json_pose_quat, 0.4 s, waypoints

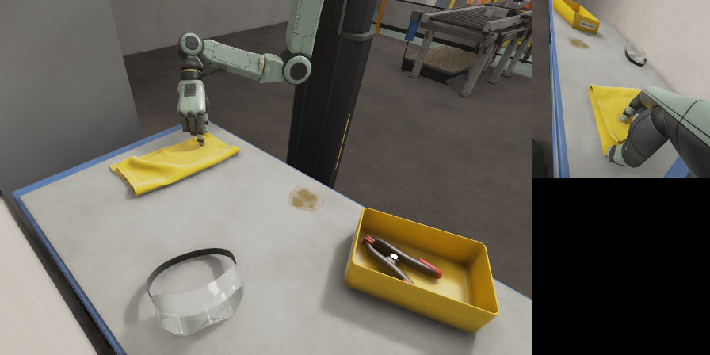R 435 -99 24, -6 7 -100, 74 67 0, 35, tips 19 19 149, 20 93 150, 8 53 90, -13 48 80. Camera 921 573 525, -60 -49 -64, -67 74 5
{"arm": {"position": [0.435, -0.099, 0.024], "rotation": [0.040, -0.403, -0.914, -0.019], "gripper": 0.035, "thumb": [0.019, 0.019, 0.149], "index": [0.020, 0.093, 0.150], "middle": [0.008, 0.053, 0.090], "ring": [-0.013, 0.048, 0.080]}}

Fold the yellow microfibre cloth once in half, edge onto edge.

{"arm": {"position": [0.438, -0.096, 0.022], "rotation": [0.039, -0.391, -0.919, -0.019], "gripper": 0.029, "thumb": [0.019, 0.024, 0.149], "index": [0.019, 0.089, 0.150], "middle": [0.007, 0.052, 0.090]}}
